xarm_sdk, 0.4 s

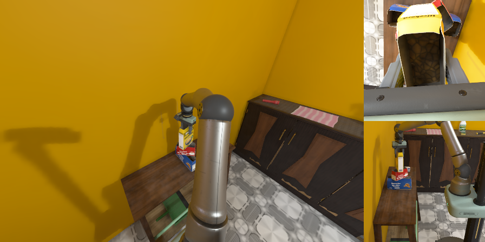R 502 -311 1033, 0 0 -100, 97 26 0, 47. Base. Camera 4 97 1536, 67 -50 -55, -60 -80 0
arm.set_servo_cartesian([502.2, -310.7, 1033.3, 180.0, 0.3, 104.9])
arm.set_gripper_position(366)
base.move(0.0, 0.0, 0.0)

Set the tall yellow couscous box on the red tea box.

arm.set_servo_cartesian([502.1, -311.1, 1034.2, 180.0, 0.2, 104.9])
arm.set_gripper_position(304)
base.move(0.0, 0.2, 0.0)
